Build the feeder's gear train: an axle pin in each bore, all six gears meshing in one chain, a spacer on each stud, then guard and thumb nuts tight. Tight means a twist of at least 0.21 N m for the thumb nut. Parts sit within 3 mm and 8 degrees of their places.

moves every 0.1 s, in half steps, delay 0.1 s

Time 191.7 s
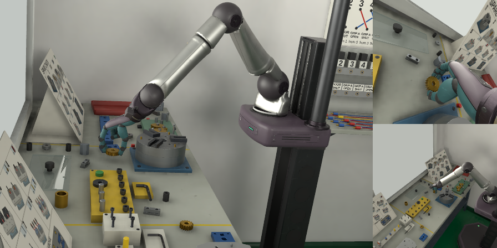C517 R452644635500600500406500535039t515521624i523575625m507575625r489542556l478542551e534528655

R498456512
R499444517
R500434526500498500500
R504434542500496500500
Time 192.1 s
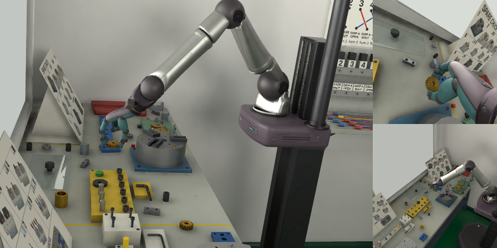C517 R452636637500600500406500534039t515521624i523575625m507575625r489542556l478542551e536523660

R507440558500492500500
R511448571500490500500
R513454575500490500500e526462563
R516464581500490500500
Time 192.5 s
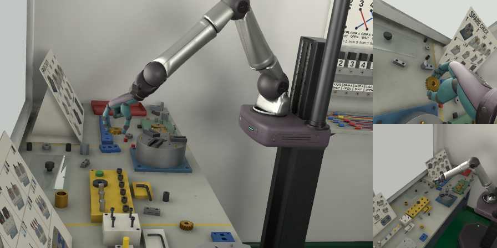C517 R453627647500600501405500530039t515521624i523575625m507575625r489542556l478542551e541516668

R516474584500490500500
R520486586500490500500
R521494587498492499500
R523500589498492499500
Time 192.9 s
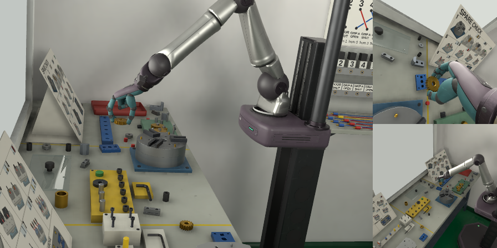C517 R455624658500600501403500525039t515521624i523575625m507575625r489542556l478542551e544513675

R523502589500492500500
R523504589500492500500
R523504589500492500500
R525502588500494500500
